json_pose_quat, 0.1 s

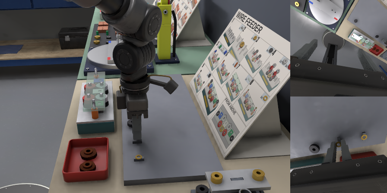R 423 -479 48, 0 0 -100, -28 -96 0, 14. L 457 -10 447, 0 0 -100, 0 -100 0, 110. Camera 196 -1110 504, 33 82 -47, 93 -38 -2
{"right": {"position": [0.423, -0.479, 0.048], "rotation": [0.002, -0.990, 0.142, 0.001], "gripper": 0.014}, "left": {"position": [0.457, -0.010, 0.447], "rotation": [0.001, -1.000, 0.000, 0.000], "gripper": 0.110}}

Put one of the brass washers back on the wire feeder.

{"right": {"position": [0.426, -0.463, 0.076], "rotation": [0.001, -0.990, 0.142, 0.001], "gripper": 0.012}}
